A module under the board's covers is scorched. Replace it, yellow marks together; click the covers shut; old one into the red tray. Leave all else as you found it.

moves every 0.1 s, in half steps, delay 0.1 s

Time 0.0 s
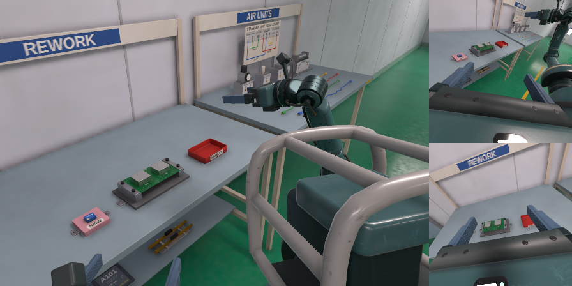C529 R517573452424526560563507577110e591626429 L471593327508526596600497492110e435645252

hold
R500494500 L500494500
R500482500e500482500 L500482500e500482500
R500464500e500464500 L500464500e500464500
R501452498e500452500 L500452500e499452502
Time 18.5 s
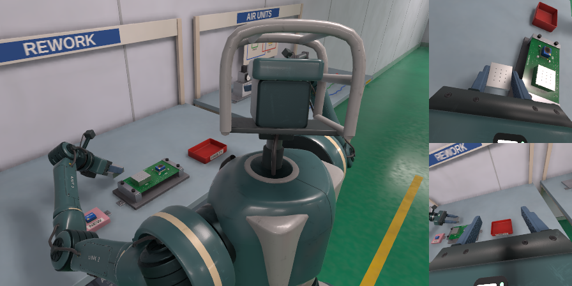C529 R533587506423535553558505581086e607635467 L410649469536564568588500452046e424634367

R428582469496464492493e495528484 L475540506
R424578468497464490500 L489528502499496502500
R422574467497464490493 L497516500500498500515
R421568465498462489500 L502508501500500500500
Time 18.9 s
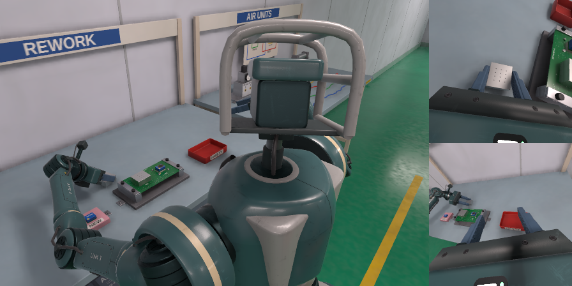C529 R517605500414541530535504594072e605642463 L403657470532564570591501458046e425635368

R420564467500464490493
R421558468500464490500 L500498500
R420554467500462490493e461486536
R423546469502464491500e442496537
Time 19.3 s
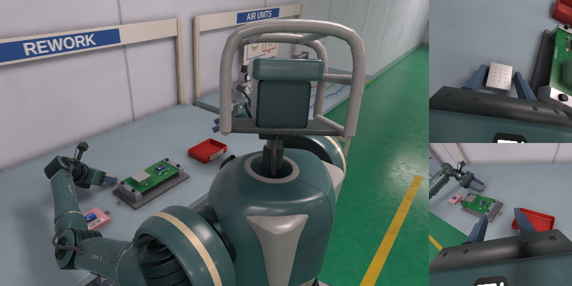C529 R499619492413548505507503600058e602639468 L403658470532564570591501458061e425635369

R421542468502464491496e425508536
R423538469503464490500
R424534471504464491500
R426528472504464491500
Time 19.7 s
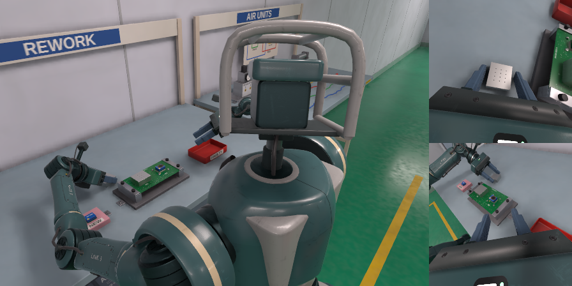C529 R482629485418555482480502598047e587640475 L403658470532564570591501458061e425635368

R429524471504462491500
R432518474506462492500
R435514473508464493500
R439510474508464493500
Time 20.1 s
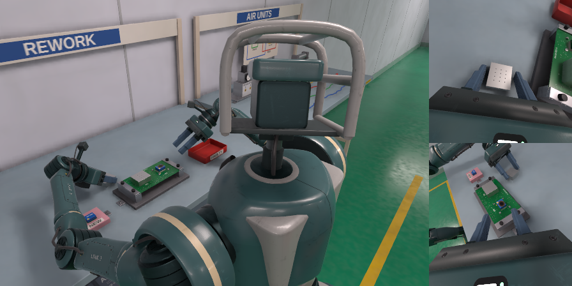C529 R467634479430561462453501588047e566641479 L403658470532564570591501458061e425635368

R441508475508464493500
R447506480506466495500
R456508482506470495500
R470512487505480496500
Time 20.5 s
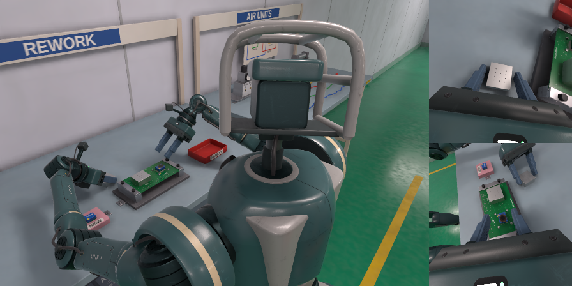C529 R454636474445566448431500572047e547636480 L403658470532564570591501458061e425635368

R483514492503490500500
R494512498500496500500
R498508499
R500504500
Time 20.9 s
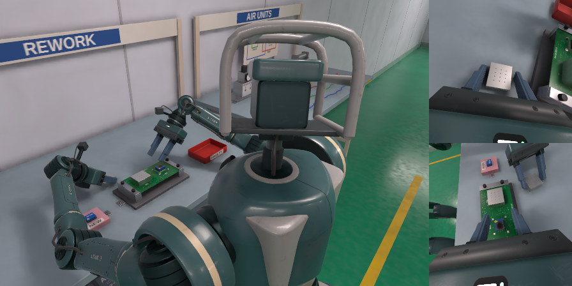C529 R450639472452568444424499564047e540634479 L403658470532564570591501458061e425635368

hold
hold
hold
R507510498501500498491 L501486496
R514520495501502498487 L501470488500502500496
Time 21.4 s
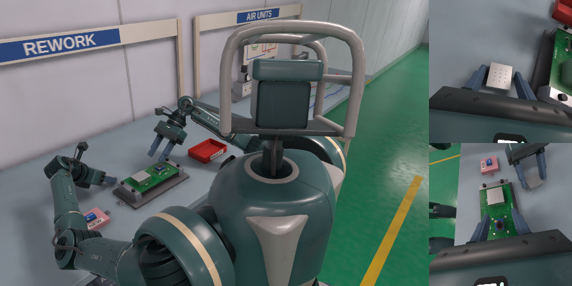C529 R450639472452568444424499565047e540634479 L403658470532564570591501458061e425635368

R515528494 L501464468500506500500
R511532496500502500500 L504466445500510500495e484512461
R506528499 L505474421500512500500e482522444
R501518498500500500466 L507478408500514500495e479522432
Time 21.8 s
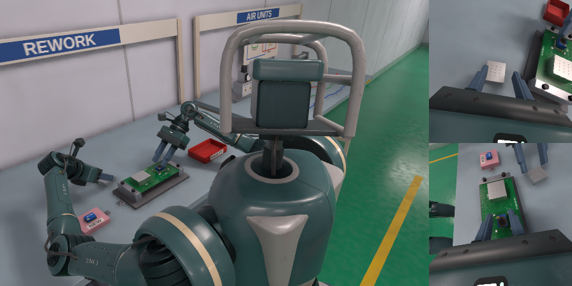C529 R452645471452569445425499566034e544638478 L404651464534564568589501454052e422636363

R500510500 L507480400498516499500e481520428
L509482402498518499500
L507482400500518497500
L509482402500518497500
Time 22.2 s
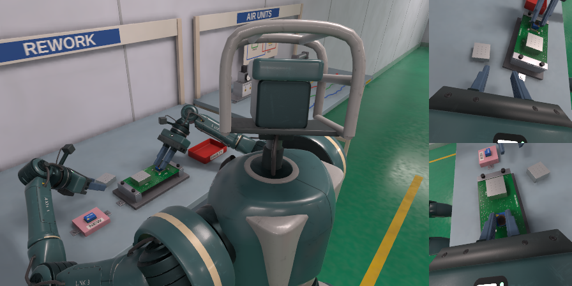C529 R452647471452568445425499566021e545639478 L406647443542565564583501445047e418640348

L509486409498518499500
L507492420500514500497
L505502444501510498500
L502510467500506497500
